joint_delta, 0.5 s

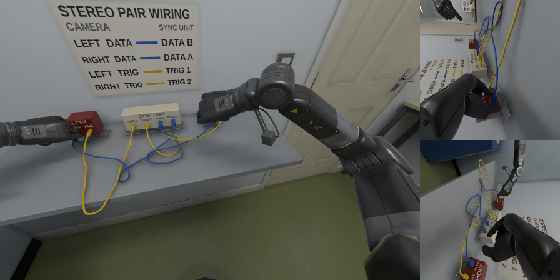R joints 81 49 -51 117 -103 66 139, 515 -122 132, 71 0 -71, 0 100 0, 10, tips 15 29 124, 15 65 125, 6 44 74, -10 40 66, -22 39 60. L joints 104 66 -99 86 129 -36 -103, 626 325 56, 76 1 -65, -5 100 -4, 2, tips 16 -36 124, 16 -61 126, 7 -45 62, -10 -43 55, -22 -42 51. Torso joints 231. Base. Camera 128 -21 397, 73 -20 -65, -24 -97 3

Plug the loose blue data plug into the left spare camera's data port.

R500500500500500500500499t500500500i500500500m500500500r500500500l500500500 L482491528473536455439498t501486496i502517494m500500500r500500500l500500500 B500500500
